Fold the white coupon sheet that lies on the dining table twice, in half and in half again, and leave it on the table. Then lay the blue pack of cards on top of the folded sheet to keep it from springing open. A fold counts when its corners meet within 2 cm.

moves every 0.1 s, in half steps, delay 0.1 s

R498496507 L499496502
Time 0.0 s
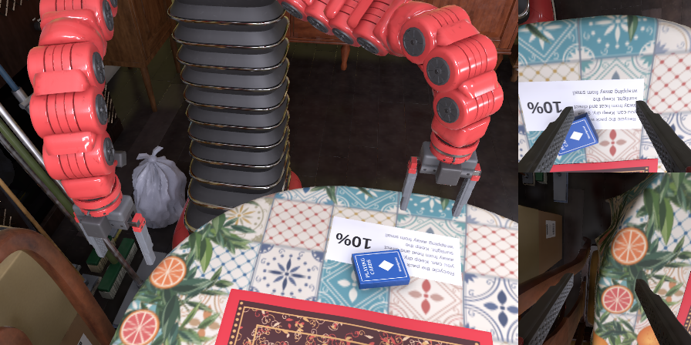C545 R435659360500600500598500480080e430570406 L571659382500600500598500480080e548586425

R500500506 L499502502
R500514506e500518500 L499514502e497518495
R500528506e500532500 L499528502e497532497
R497534505e500538500 L499532502e499538496
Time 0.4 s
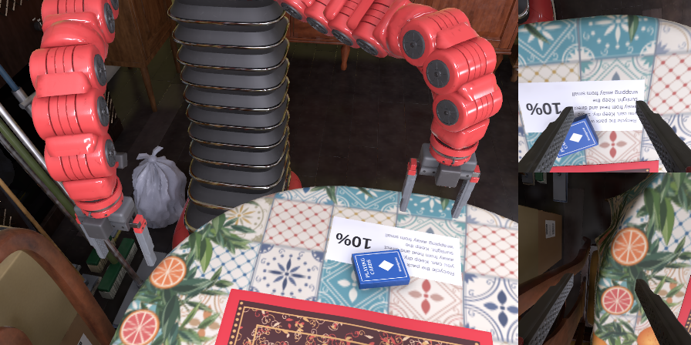C545 R435662360500600500598500480080e430572406 L571661382500600500598500480080e548589425

R499520504e500526500 L498522500e499526496
Le497510495
R498496507
hold
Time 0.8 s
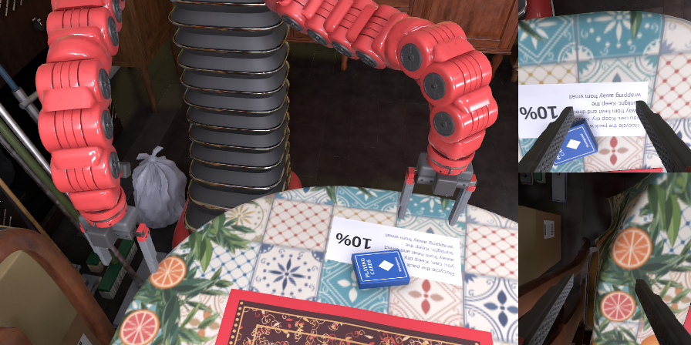C545 R435664360500600500598500480080e430575405 L571665382500600500598500480080e548592425

hold
hold
L490496492500516500500
L481494480501532498500
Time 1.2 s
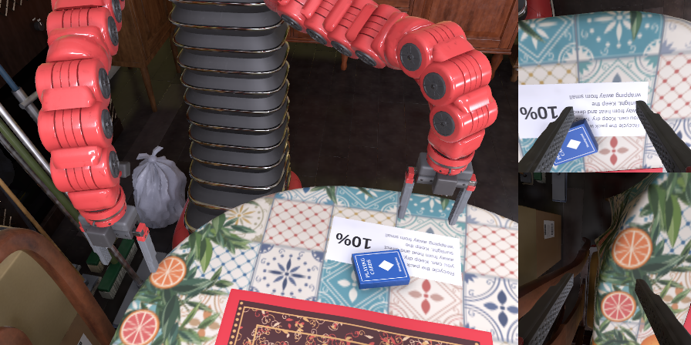C545 R435665360500600500598500480080e430575406 L571665382500600500597500478080e547592425

L474492471501542498500
L474492471503544497500
L473494474504544499500
L473492474503544497500
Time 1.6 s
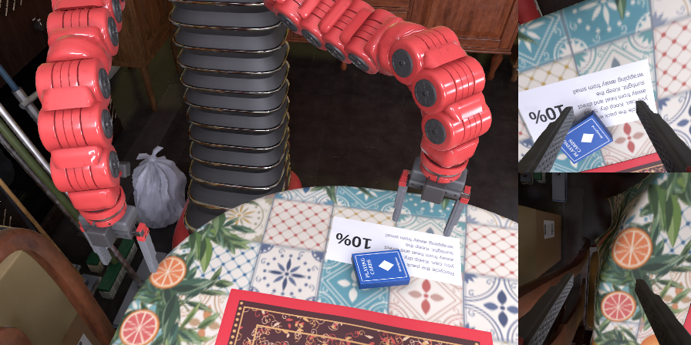C545 R435665360500600500598500480080e430576406 L567664376501600502588500452080e543592419

L470492472501544498500
L472494472501544498500
L471496474503544497500
L469496475503544497500
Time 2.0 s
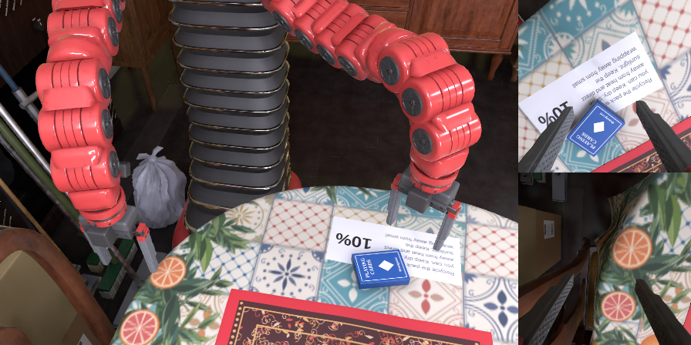C545 R435665360500600500598500480080e430576406 L562663371503600503571500429080e538591414

L467498477501544498500
L467500477501544498500
L470500479501544496500
L467500477501544496500
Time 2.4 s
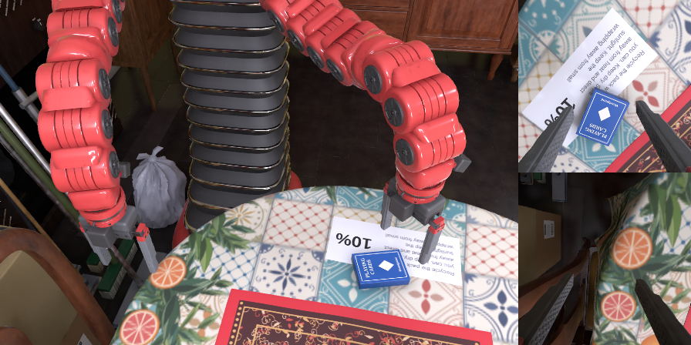C545 R435665360500600500598500480080e430576406 L556664366506600503548500412080e533592410

L467502477501544496500
L467502477501544498500
L466502478501544498500
L468500479500540498500
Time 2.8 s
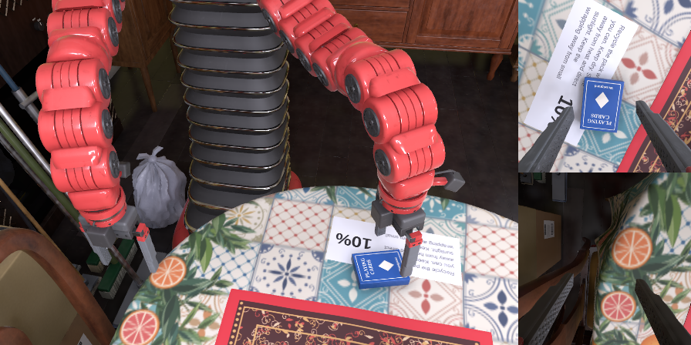C545 R435665360500600500598500480080e430576406 L550665362509600502522500402080e528592407

L480498486499528496500
L488498495
hold
hold
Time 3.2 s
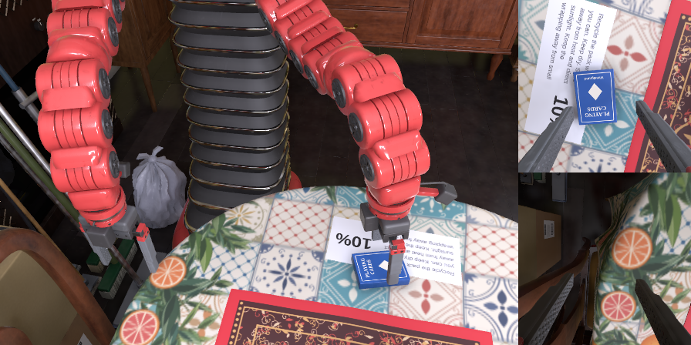C545 R435665360500600500598500480080e430576406 L547665360511599501509500400080e526593407

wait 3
L499494502
hold
hold
L499496502
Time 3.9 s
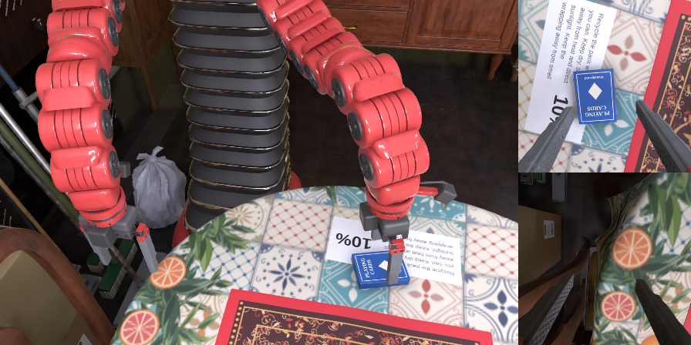C545 R435665360500600500598500480080e430576406 L547664360510599501510500400080e526593407

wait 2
L505532519500502500500
L508566533
L508584533
L503570520
L500540506
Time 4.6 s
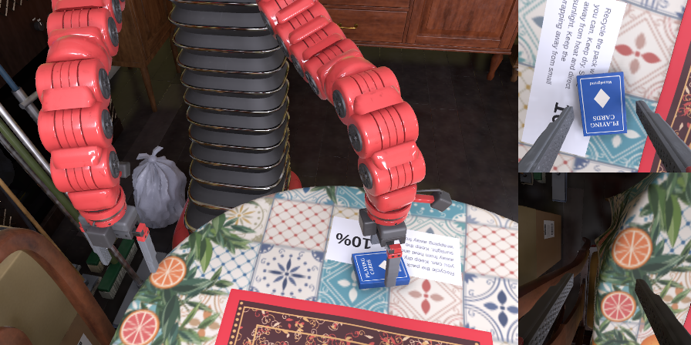C545 R435665360500600500598500480080e430576406 L549676364510599501509501400080e526600410

hold
hold
L501496504498500500475
hold
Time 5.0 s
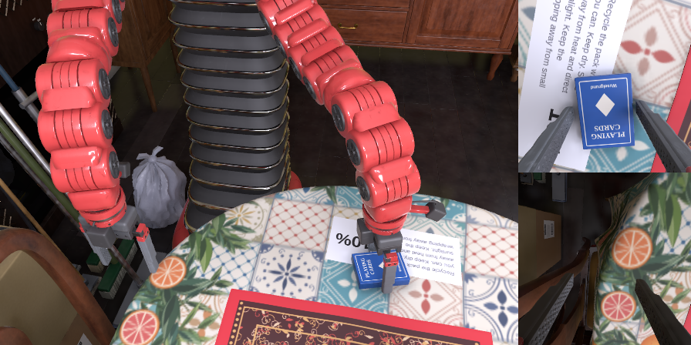C545 R435665360500600500598500480080e430576406 L548679364510599501509500400080e526601410

L500498502
hold
hold
hold
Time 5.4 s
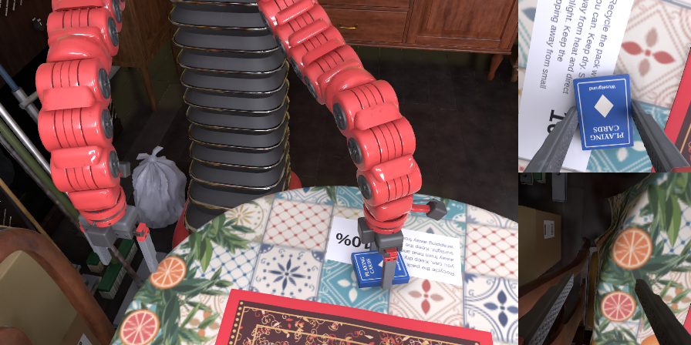C545 R435665360500600500598500480080e430576406 L549679364510600501509500400065e526601411

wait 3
L482468502500502500500
L461442508500506500500
L428444518500510500500
L405472532502512500500
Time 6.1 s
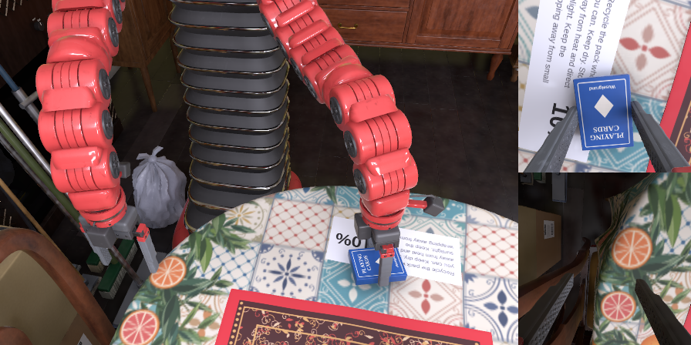C545 R435665360500600500598500480080e430576406 L544673365511599499506499400065e526602415

L389494534502512501500
L383500536502512501500
L383500536502512501500
L386500537502514501500e446520524
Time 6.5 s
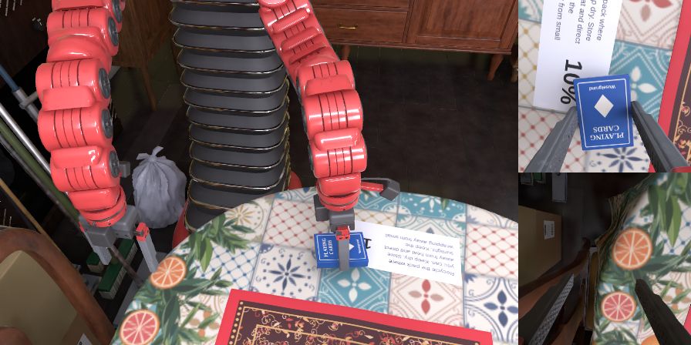C545 R435665360500600500598500480080e430576406 L525671371511599499499499400065e517608422

L391510536502512501500e449518519
L405524530502510501500
L437540522502506501500
L469542510
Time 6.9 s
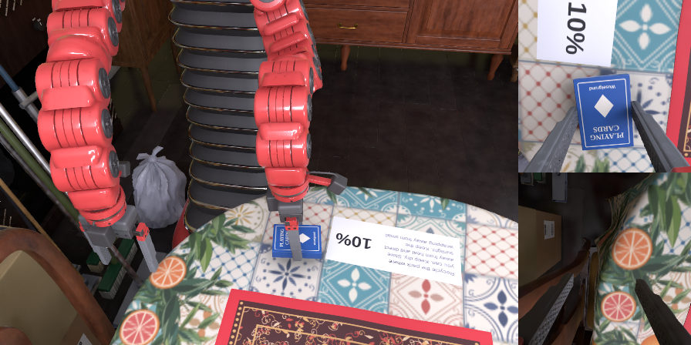C545 R435664360500600500598500480080e430576406 L507675377510599499492500400065e508612426

L493530504500502500500
hold
hold
hold
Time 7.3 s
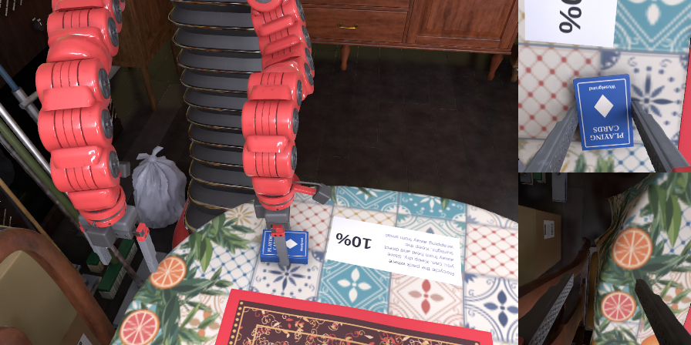C545 R435664360500600500598500480080e430576406 L505679378510599499490500400065e508614427

hold
L498498500
hold
hold
hold
L500498500500500500515
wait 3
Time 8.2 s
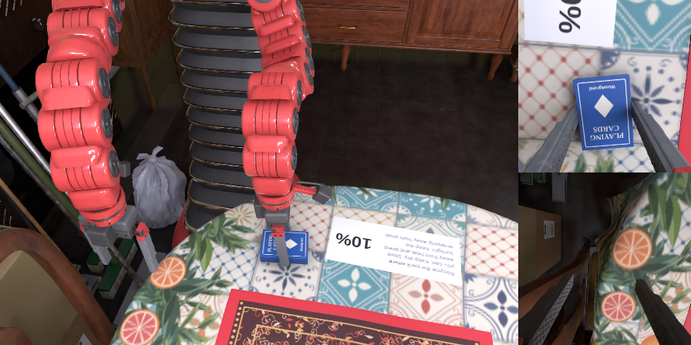C545 R435665360500600500598500480080e430576406 L505680378510599499490500400075e508614426

hold
L499496502
L499488502
L500466502
L500444502e524466490
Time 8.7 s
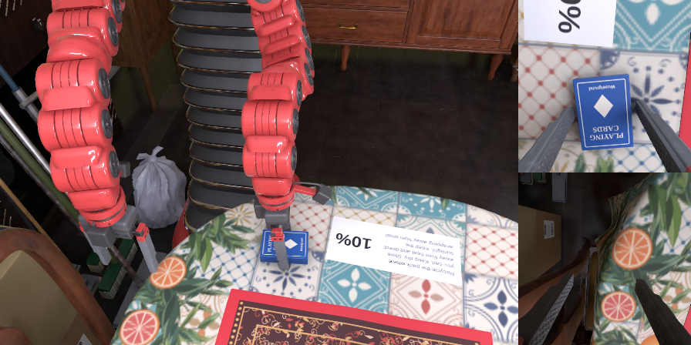C545 R435665360500600500598500480080e430576406 L505679378510599499490500400080e508613426

L507440504500494500500e544450487
L524456506499480502500e558452492
L543474506497466505500e557462498
L553486507498458507500e557470504
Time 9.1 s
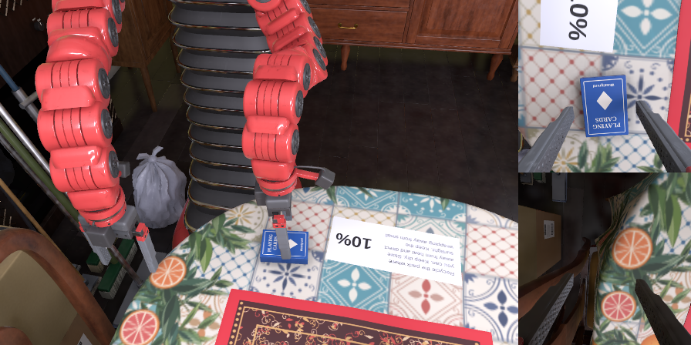C545 R435665360500600500598500480080e430576406 L507670378509600498497499400080e517606426

L555488507497456505500e551470506
L553488507497456505500e548470509
L553486507495456505500e544476510
L553486507495456505500
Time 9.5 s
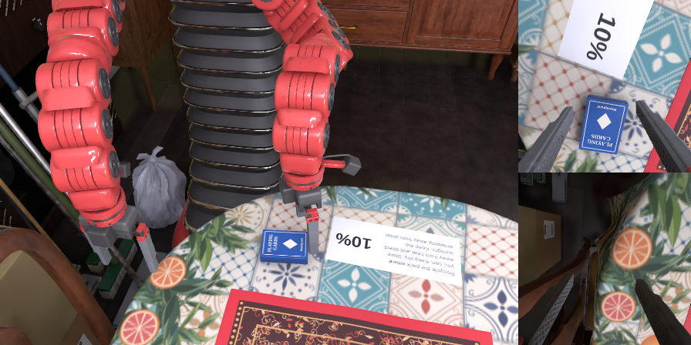C545 R435665360500600500598500480080e430576406 L517668378506600499525497403080e527600427

L554488509495456505500
L553490507497456505500
L553488507497458505500
L553488507495458505500
